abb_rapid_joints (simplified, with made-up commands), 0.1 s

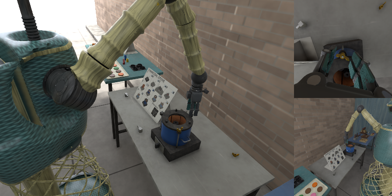R joints 137 11 -15 109 5 -26 23, 673 -428 237, 1 0 -100, -72 -70 0, 48. Torso joints 705. Base. Camera -189 -813 892, 63 56 -54, 68 -74 3
MoveAbsJ [137.1,11.4,-15.0,109.3,4.6,-26.4,23.1], v10, fine, tool0;
g_MoveTo 48.2;
Set_torso [705.0];
Set_base [0.0,0.0,0.0];

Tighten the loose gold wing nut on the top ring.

MoveAbsJ [138.2,15.9,-11.6,109.3,-8.2,-26.6,4.9], v200, fine, tool0;
